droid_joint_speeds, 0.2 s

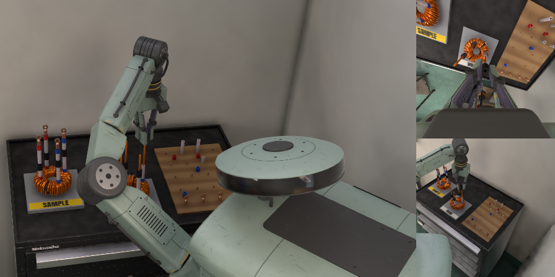R joints -23 123 64 84 -123 -115 -55, 616 -213 201, 0 0 -100, -35 -94 0, 13. Torso joints 618. Base. Camera -288 1022 1244, 41 -72 -56, -83 -56 10

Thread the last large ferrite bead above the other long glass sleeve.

[-0.03, -0.05, 0.00, 0.11, 0.01, 0.05, -0.05, 1.00, 0.000, 0.000, 0.000, 0.00]
